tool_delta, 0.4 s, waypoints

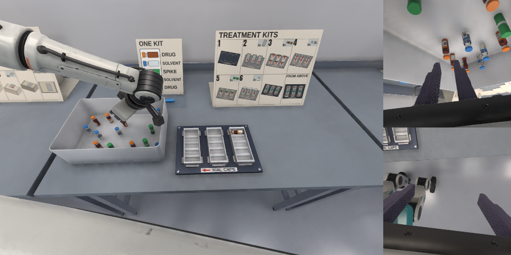R 362 166 84, 0 100 0, 98 0 -17, 128. L -258 404 379, -61 71 34, -48 1 -88, 25. Base. Head 10 52. Camera 488, 0 79 61, 100 0 0

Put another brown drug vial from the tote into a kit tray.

R500500500 L531501533500499501500 B500500500
